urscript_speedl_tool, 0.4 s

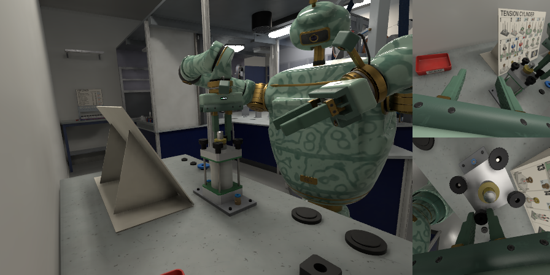R 40 110 605, 1 100 -1, -96 1 -27, 22. L 136 54 385, -90 43 9, 10 0 99, 56. Base. Camera 1125, -1 18 98, 100 5 0

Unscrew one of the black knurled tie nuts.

speedl(in_tool([0.000, 0.000, -0.001, -0.01, 0.01, -2.16]), a=5) # right
rq_move(255) # right
speedl(in_tool([0.000, 0.000, 0.000, 0.00, 0.00, 0.00]), a=5) # left
rq_move(126) # left
set_base([0.000, 0.000, 0.000])
